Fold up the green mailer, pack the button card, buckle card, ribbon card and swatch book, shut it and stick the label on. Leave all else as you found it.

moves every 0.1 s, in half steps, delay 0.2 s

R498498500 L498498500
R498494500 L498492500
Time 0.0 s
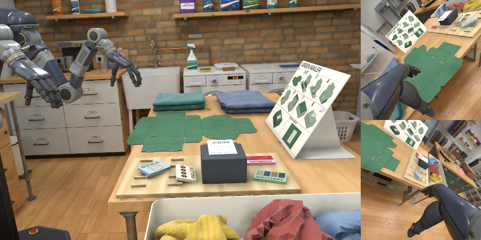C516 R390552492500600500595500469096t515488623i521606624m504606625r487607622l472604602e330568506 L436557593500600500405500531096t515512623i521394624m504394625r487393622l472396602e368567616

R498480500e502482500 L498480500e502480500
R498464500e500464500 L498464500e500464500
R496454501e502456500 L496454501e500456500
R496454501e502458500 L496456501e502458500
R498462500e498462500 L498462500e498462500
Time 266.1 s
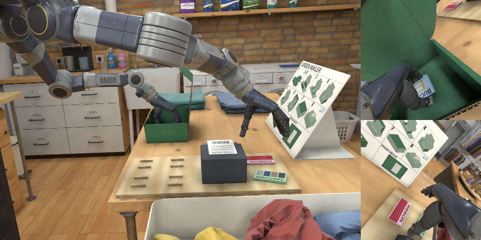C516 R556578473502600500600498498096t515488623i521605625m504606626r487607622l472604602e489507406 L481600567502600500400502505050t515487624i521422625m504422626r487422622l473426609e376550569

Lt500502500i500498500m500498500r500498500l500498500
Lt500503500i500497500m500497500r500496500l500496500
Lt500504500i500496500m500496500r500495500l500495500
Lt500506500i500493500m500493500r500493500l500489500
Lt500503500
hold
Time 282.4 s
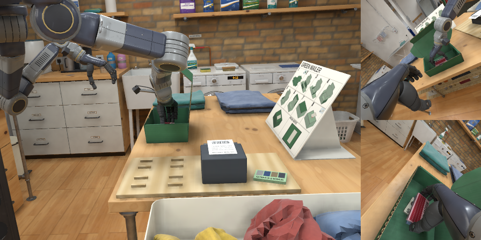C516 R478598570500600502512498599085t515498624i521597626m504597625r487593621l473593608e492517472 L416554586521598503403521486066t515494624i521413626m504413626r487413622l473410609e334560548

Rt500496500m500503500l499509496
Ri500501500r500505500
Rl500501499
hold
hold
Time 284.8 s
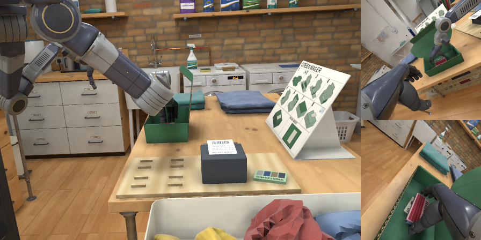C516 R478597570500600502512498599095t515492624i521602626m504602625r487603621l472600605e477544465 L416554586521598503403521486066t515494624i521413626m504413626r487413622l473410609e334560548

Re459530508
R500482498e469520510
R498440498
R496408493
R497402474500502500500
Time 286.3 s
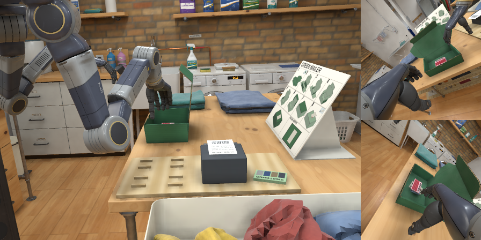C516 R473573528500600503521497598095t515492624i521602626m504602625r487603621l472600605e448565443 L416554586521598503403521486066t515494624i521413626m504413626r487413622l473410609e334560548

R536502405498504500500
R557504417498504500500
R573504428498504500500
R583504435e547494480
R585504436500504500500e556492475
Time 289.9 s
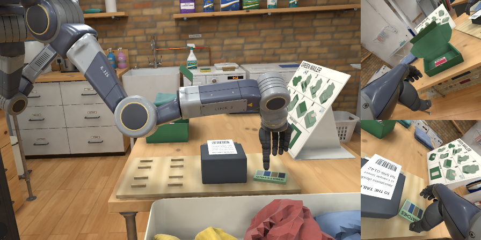C516 R554591451500600502537498593078t515500625i521593625m504593625r487594621l473590609e472549423 L416554586521598503403521486066t515494624i521413626m504413626r487413622l473410609e334560548

R496516501
hold
hold
hold
hold
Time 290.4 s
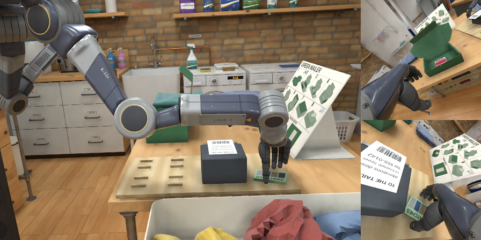C516 R554599451500600502537498593075t515502625i521592625m504592625r487593621l473592608e471550424 L416554586520598503403521486066t515494624i521413626m504413626r487413622l473410609e334560548

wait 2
R498502498
R500506498
R500506500
R498506500
R498506500
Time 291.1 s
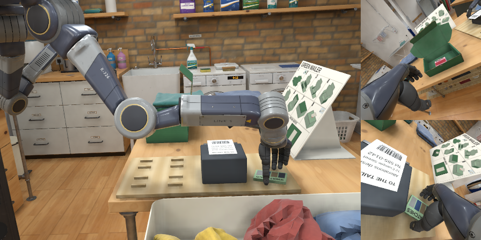C516 R554600451500600502537498593075t515502625i521592625m504592625r487593621l473592608e471550424 L416554586520598503403521486066t515494624i521413626m504413626r487413622l473410609e334560548

R498498500
hold
hold
R498498498
hold
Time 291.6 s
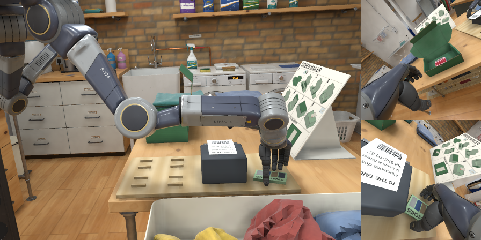C516 R554600451500600501537499593075t515502625i521592625m504592625r487593621l473592608e472549424 L416554586520598503403521486066t515494624i521413626m504413626r487413622l473410609e334560548

hold
Ri500499500m500499500r500499500l500499501
Rt500508500i500491500m500491500r500491500l500491501
Rt500511500i500488500m500488500r500488500l500489501
Rt500511500i500488500m500488500r500488500l500488500
Rt500511500m500490500l500495500
Rt500509500i500495500m500495500r500495500l500496500
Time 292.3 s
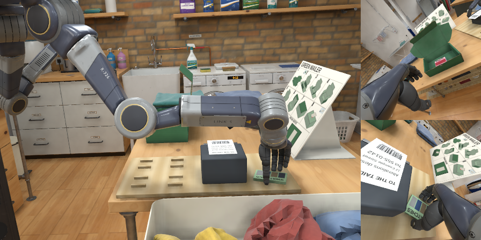C516 R554600451500600502537498593058t515509625i521582625m504582625r487582622l473582609e471550424 L416554586520598503403521486066t515494624i521413626m504413626r487413622l473410609e334560548

Rt500502500i500499500m500500499r500495500
Rt500508499i500496499m500499499
Rt501514498i500493499m500497499r500499500
Rt501516498i500493499r500498500
Rt500517498i500490499m500494499l500497500
hold
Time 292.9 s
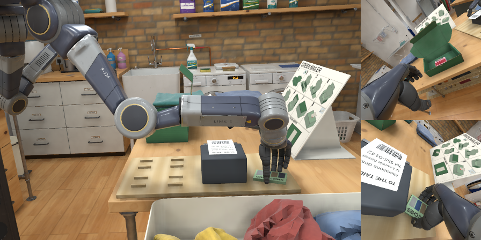C516 R554600451500600502537498593051t516512624i521578625m504578625r487576622l473576609e471550424 L416554586520598503403521486066t515494624i521413626m504413626r487413622l473410609e334560548

hold
R496484499
R496466499
R498440498
R498418498
R498410498r500498499
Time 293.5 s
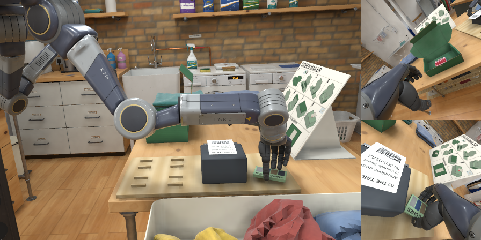C516 R554597451501600502537498593050t515513624i521578625m504578625r487575622l473574609e471550424 L416554586520598503403521486066t515494624i521413626m504413626r487413622l473410609e334560548

R498416498
R498448500
R498482500
hold
hold
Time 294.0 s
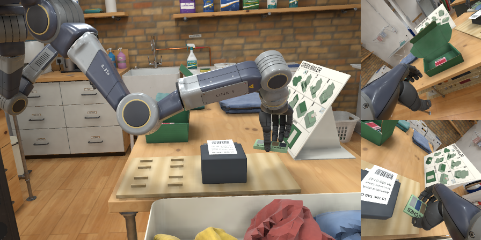C516 R554577451501600502537498593050t515513624i521578625m504578625r487574621l473574609e474546422 L416554586521598503403521486066t515494624i521413626m504413626r487413622l473410609e334560548

R460498526500498500500
R423494552500496500500
R408494563e440548516
R410494563500496500500e444540517
R414496562e447536523
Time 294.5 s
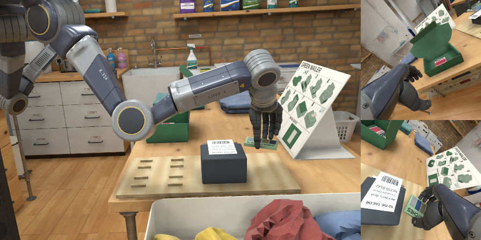C516 R546576457501600502536498593050t515513624i521578625m504578625r487574621l473574609e468552424 L416554585520598503403521486066t515494624i521413626m504413626r487413622l473410609e334560548

R416496561500496502500e448532525
R414496562500496502500e448530527
R412498562500496500500e448526527
R412498562500496500500
R414496560500496500500
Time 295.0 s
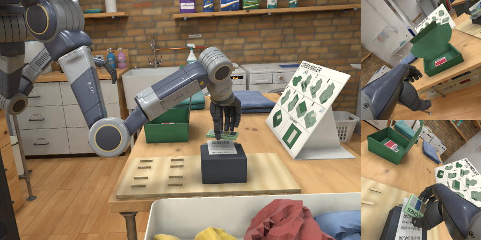C516 R522575474501600501533498594050t515513624i521578625m504578625r487574621l473574609e453562430 L416554586520598503403521486066t515494624i521413626m504413626r487413622l473410609e334560548

R414496560500494502500
R414498560
R414498560500496500500
R414496560500496500500
R414496560500496500500
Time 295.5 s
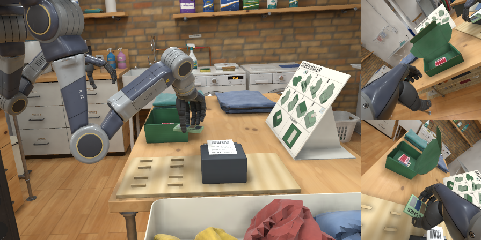C516 R498575491500600501529499596050t515513624i521577625m504578625r487574621l473574609e437567437 L416554586520598503403521486066t515494624i521413626m504413626r487413622l473410609e334560549

R417496563502494500500
R431496573502494502500
R451498583500494502500
R479502592500494500500
R503504599500494500500t502517498i499490499r500499500e618480509
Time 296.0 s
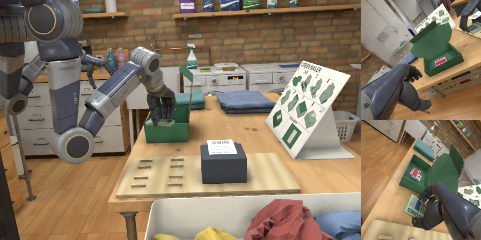C516 R475574510500600502525498597050t515513624i521577625m504577625r487574621l473574609e427568440 L416554586521598503403521486066t515494624i521413626m504413626r487413622l473410609e334560549

R516502601502494500500e622470527
R518502600502494500500t501511498i500494499m500495500l500503500
R516502603502494500500t499492502i500505501m500501502r500501501
R494496471502502500500m500502501
Ri500506501r500501500
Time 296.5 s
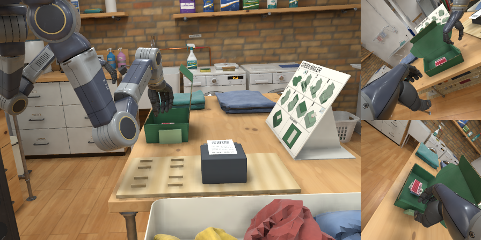C516 R475575538500600500519499598025t517530622i521567624m504572624r487573621l473574609e456562446 L416554586520598503403521486066t515494624i521413626m504413626r487413622l473410609e334560549

hold
hold
R506502501498500500500
hold
Re511496494
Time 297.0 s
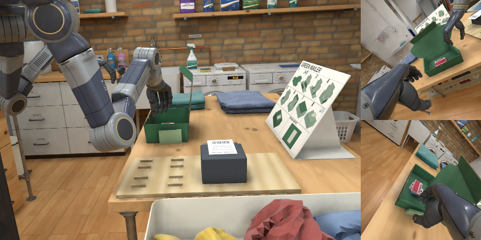C516 R474574534501600501520498598039t515520625i521574625m504574625r487574621l473576609e453563444 L415553585521598503403521486066t515494624i521413626m504413626r487413622l473410609e334560548

Re520492488
R497498495m500501500r500501500e522490486
R497500486505508503500t500491500i500509500m500509500r500509500l500509500e493502483
R497504476512520510500t500483500i500517500m500517500r500515501l500514500e449520479
R498506472517528513500t500476500i500523500m500521501r501517500l500518497e421526481
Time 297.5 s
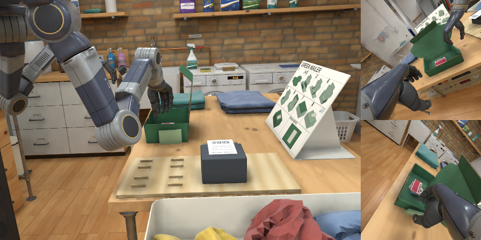C516 R474574534501600501520499598039t515520625i521574625m504574625r487574621l473576609e456562443 L416554586521598503403521486066t515494624i521413626m504413626r487413622l473410609e334560548

R503504473516528511500t500478498i500520499m500523500r500524500l500516494e412522489
R505504473514528511500t500485498l499512495
R504508471515528513500i500507499m500508499l499508496 L500500498
R507508472515528513500
R507508472514528511500
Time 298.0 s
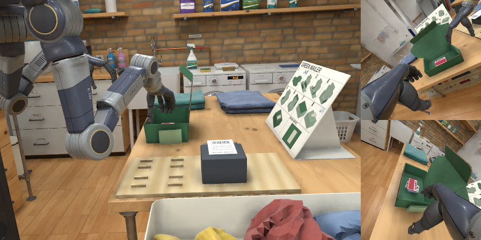C516 R474576528492598515543490590096t515491624i521602625m504604626r487605622l472601604e435567439 L416554586521598503403521486066t515494624i521413626m504413626r487413622l473410609e334560549

R505510475514528511500
R506510478516528511500
R506512480516528511500
R507514482515528513500
R507514484515528513500
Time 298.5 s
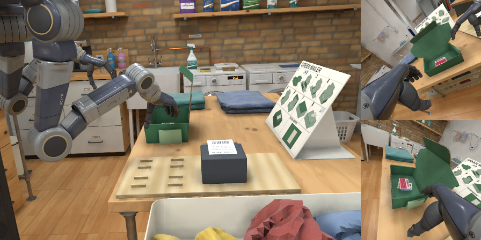C516 R476578522487593533567484572096t515488623i521606624m504606625r487607622l472605602e409566445 L416554586521598503403521486066t515494624i521413626m504413626r487413622l473410609e334560549

R507516486514528511500
R506518491514528511500e451474528
R507518493517530513500e457476529
R507520495517530513500e464478525
R509522496514528511500e469476531
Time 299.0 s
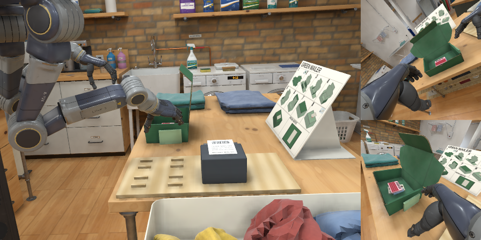C516 R478582519487586550586484549096t515488623i521606624m504606625r487607622l472605602e393560452 L416554586521598503403521486066t515494624i521413626m504413626r487413622l473410609e334560548

R508522500514528511500e472474536
R508522500517528513500e476476531
R508522500517528513500
R508522500516528511500
R509524502514528511500
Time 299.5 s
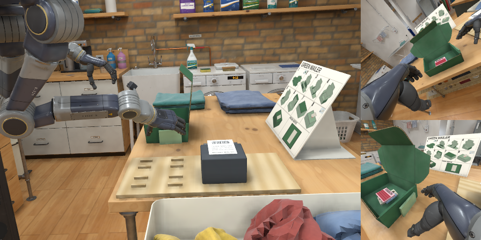C516 R481588520493575566597490521096t515488623i521606624m504606625r487607622l472605602e384554460 L416554586521598503403521486066t515494624i521413626m504413626r487413622l473410609e334560549

R509522502514528511500
R504514501512520508500
R500506498505508503500
hold
hold
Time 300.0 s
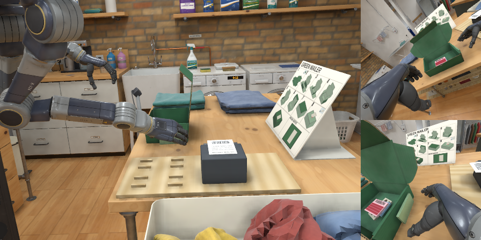C516 R484594522503565576600500496096t515488623i521606624m504606625r487607622l472605602e381549466 L416554586521598503403521486066t515494624i521413626m504413626r487413622l473410609e334560548

hold
hold
R502498498
hold
hold
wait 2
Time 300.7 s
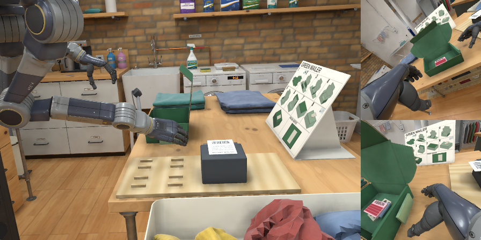C516 R484594521504565576600500495096t515488623i521606624m504606625r487607622l472605602e381549466 L416554586521598503403521486066t515494624i521413626m504413626r487413622l473410609e334560548

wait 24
R502506512
R505512526
R504512532
R504510530
R501510526
R503508524
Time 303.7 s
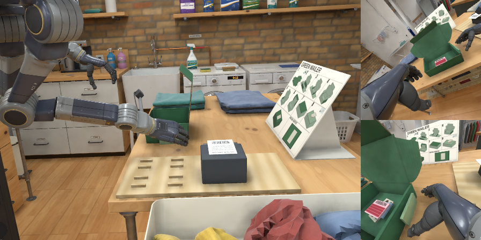C516 R485596528503565576600500496096t515488623i521606624m504606625r487607622l472605602e383549469 L416554586521598503403521486066t515494624i521413626m504413626r487413622l473410609e334560548

R502504520
R501502514500502500500
hold
hold
hold
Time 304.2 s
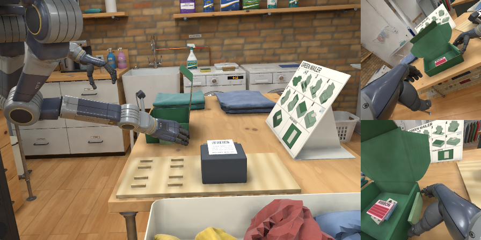C516 R485598534504565576600500495096t515488623i521606624m504606625r487607622l472605602e385549472 L416554586521598503403521486066t515494624i521413626m504413626r487413622l473410609e334560548

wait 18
Rt500513501i500489501m500492500r500492500l500495503
Rt500517501i500484501m500488500r500488500l500491505
Rt500510501i500487500m500488500r500489499l501491505
Ri500499500m500500501r500493499l501493503
Rt500509501i500496501m500502500
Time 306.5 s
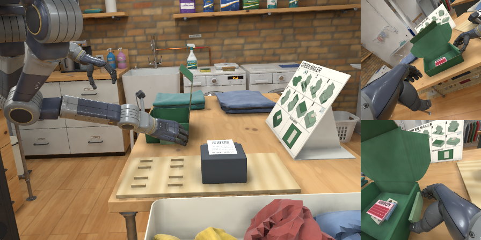C516 R485598534504565576600500495082t515499624i521595625m504596625r487597622l472598606e384549473 L416554586521598503403521486066t515494624i521413626m504413626r487413622l473410609e334560548

Rt501519501i500492502m500499500
Rt501523501i500487502m500496500
Rt501520500i499485501
Ri499482501m500497500r500498501l499501500
Ri499481501
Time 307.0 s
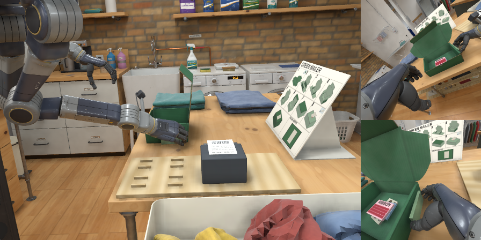C516 R485598533504565576600500495077t515504625i521599625m504594626r487592621l473591608e384549473 L416554586521598503403521486066t515494624i521413626m504413626r487413622l473410609e334560548

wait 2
R492478489
R484456483497496496500
R481442485490488490500t501515498i500490499m500494499r500499500l500499500e475476507
R480438492482482483500t499486500i501508500m500498500
R504516499505504503500i501510500m500499500
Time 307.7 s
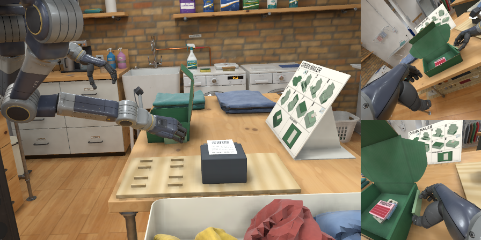C516 R483593532504566575600499496052t516519625i520581626m504591626r487590622l472592608e382546473 L416554586521598503403521486066t515494624i521413626m504413626r487413622l473410609e334560548

Rt499484500l500499501
Rl500498501
Rl500499500
Rl500501500
R499494496t500506500i500495500m500494500r500495500l500495500
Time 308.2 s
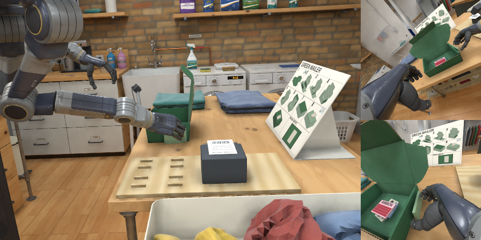C516 R483592531504566575600498497068t515505624i521589626m504589625r487590622l472590609e381546473 L416554586521598503403521486066t515494624i521413626m504413626r487413622l473410609e334560549

R501476494496500501500t500512500i500489500m500488500r500489500l500487500
R501462494490500502500t500512500i500489500m500488500r500489500l500488500
R504468499480500502500t500511500i500489500m500488500r500488500l500489500
R507482505470500504500t500509500i500495500m500495500r500495500l500495500e506448570
R509490506466502505500t500502500i500494500m500495500r500494499l500496500e512450563
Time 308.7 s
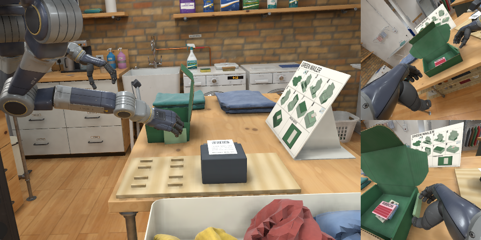C516 R483587531503569572600498497048t515515624i521579626m504578625r487580622l473578609e380542478 L416554586521598503403521486066t515494624i521413626m504413626r487413622l473410609e334560549

R509492506466502503500t500503500i500495500r500496499e513452555
R508494509466500503500t500504499i500496499m500498499e514452552
R508496509466500503500t500501500i500498500m500499500r500499500e518454547
R508498509466500503500t500504499i500497499m500498499e520462539
R508500509470500504500t500499500i499500500m500500501e520476527
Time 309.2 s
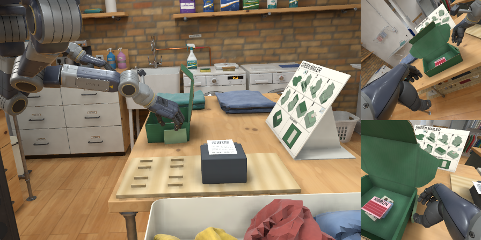C516 R485585532501588548600501496031t515523624i521569625m504570625r487571621l473572609e383528495 L416554586521598503403521486066t515494624i521413626m504413626r487413622l473410609e334560548

R505510507480500502500t500500501i500501500e517496513
R503516504490500500500m500501500e511508502
R500510500
hold
R500500498t500500499
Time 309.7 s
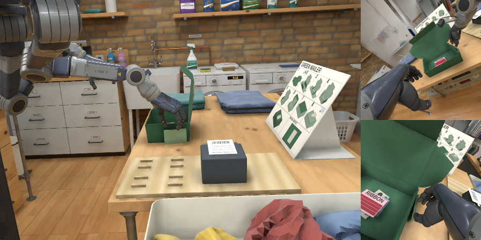C516 R487587535499596526600502496030t515524625i521569625m504570626r487570621l473572609e387524500 L416554586521598503403521486066t515494624i521413626m504413626r487413622l473410609e334560548

hold
hold
R501502496498500500500e501512496
R499506496e502522489
R499510496e502522487
R500510498e502522487
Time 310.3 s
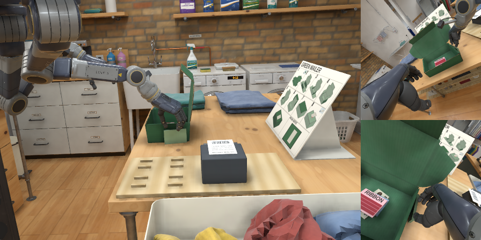C516 R487588535499597525600502496030t515524624i521569625m504570625r487570621l473572609e387525500 L416554586521598503403521486066t515494624i521413626m504413626r487413622l473410609e334560548

R500510498e502522487
R500508498e502518489
R500500498e501496504
R500498498
Rt500500501
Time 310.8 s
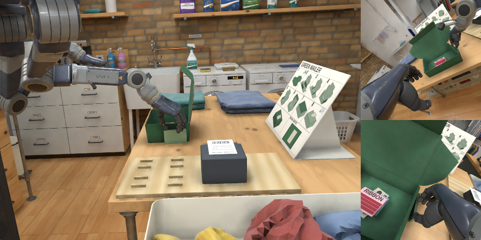C516 R487590535499597525600502496030t515525624i521569625m504570625r487570621l473572609e387531497 L416554586521598503403521486066t515494624i521413626m504413626r487413622l473410609e334560548

hold
R499500496
hold
R501500494
R502498489502498498500e498514488
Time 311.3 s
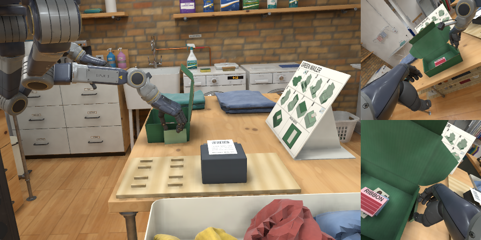C516 R487590535499597525600502496030t515525625i521569625m504570625r487570621l473572609e387529498 L416554586521598503403521486066t515494624i521413626m504413626r487413622l473410609e334560549

R501498484e496524480
R502498477e498526480
R501500473e500526478
R502504471e502534471
R502510471e504538467
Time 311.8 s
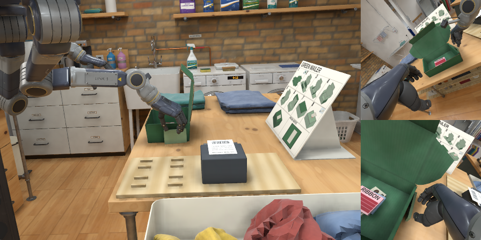C516 R487589531500597526600501497030t515525625i521569625m504570625r487570621l473572609e387533494 L416554586521598503403521486066t515494624i521413626m504413626r487413622l473410609e334560549

R504512471e503530473
R502514471
R503516473
R503518475
R501512475
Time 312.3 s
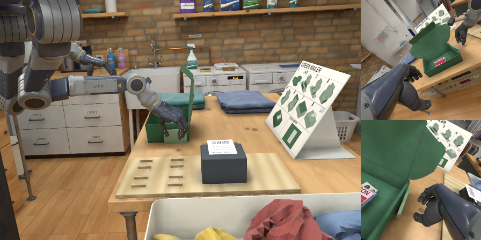C516 R488593524500597526600501497030t515525625i521569625m504570625r487570621l473572609e387541487 L416554586521598503403521486066t515494624i521413626m504413626r487413622l473410609e334560548

R499502476
R499484486
R499472496
R500482498
R500494498
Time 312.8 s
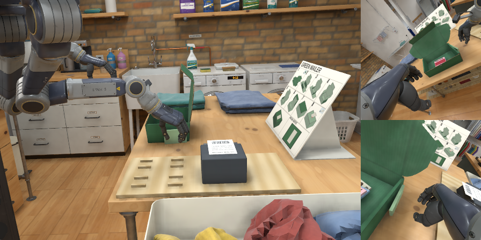C516 R488593519500597526600501497030t515525625i521569625m504570625r487570621l473572609e387544484 L416554586521598503403521486066t515494624i521413626m504413626r487413622l473410609e334560548

hold
hold
L541518490501504504500t500495500i500504500m500505500r500505500l500505500
L582538484499508506500t500488500i500511500m500512500r500512500l500512500
L598544481500508508500i500511500m500512500r500512500l500511500
L596542481502508508500t500490500i500510500m500506500r500505500l500504500
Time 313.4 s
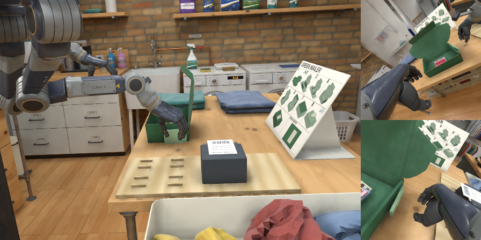C516 R488591519500597526600501497030t515525625i521569625m504570625r487570621l473572609e387543484 L419556585519598503403520487064t515493625i521414626m504414626r487414622l473412609e335560550

L592542482501510506500t500497500m500505500r500504500l500504500
R499498496 L592542482501510506500t500497500
L592544482501508506500t500498499i500503499m500503499
L591546484499508506500t500490498i500505499m500503499e560476543
L577558485499506504500t500499500i500499500m500500499e550484527
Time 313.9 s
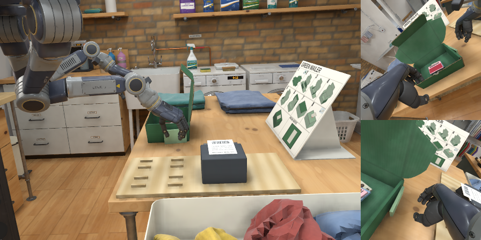C516 R488591519500597526600501497030t515525625i521569625m504570625r487570621l473572609e387543484 L445568581512599501401512496038t515481625i521428626m504427626r487426622l473424609e347556564

L555570487501504504500m500499500
L529566492
L507554496
L499548496
L499546496
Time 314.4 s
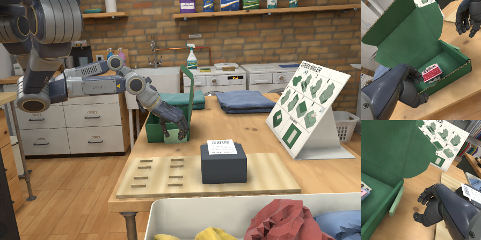C516 R489591519500597526600501497030t515525625i521569625m504570625r487570621l473572609e387543484 L463585579506600500400506501035t515478624i521428625m504428625r487427622l473425609e359553569

L500528498
L500508498
hold
hold
hold
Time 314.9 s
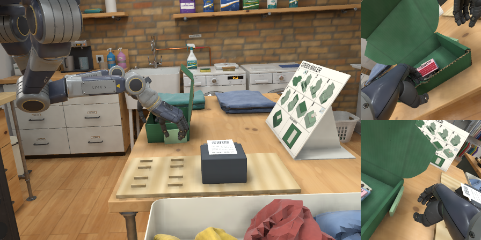C516 R488591519500597526600501497030t515525625i521569625m504570625r487570621l473572609e387543484 L463594579507600500400507501035t515478624i521428625m504428625r487427622l473425609e358556565

hold
L501498496
hold
hold
L499498496
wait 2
Lt500495500i500505500m500505500r500506500l500505500
L500498498
Lt500495500i500505500m500505500r500506500l500505500
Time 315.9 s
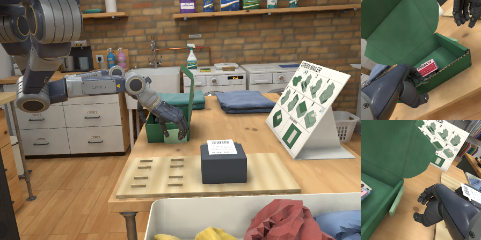C516 R488591519500597526600501497030t515525625i521569625m504570625r487570621l473572609e387543484 L463594578507600500400507501035t515478624i521428625m504428625r487427622l473425609e358556565

Lt500496500i500505500m500505500r500506500l500505500
Lt500496500i500505500m500505500r500506500l500505500
Lt500496500i500505500m500505500r500506500l500505500
Lt500496500i500505500m500505500r500506500l500505500
Lt500496500i500505500m500505500r500506500l500505500
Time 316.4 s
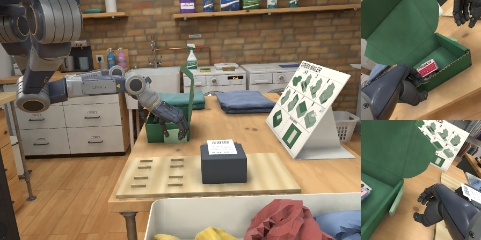C516 R488591519500597526600501497030t515525625i521569625m504570625r487570621l473572609e387543484 L463594578507600500400507501020t515471624i521436625m504436625r487437622l473433609e358556565

Lt500496500i500505500m500505500r500506500l500505500
Lt500496500i500505500m500505500r500506500l500505500
Lt499496500i500505500m500505500l500505500
Lt499495500i500506500m500505500l500505500
Lt500499500i500502500m500500499r500503499l500506500
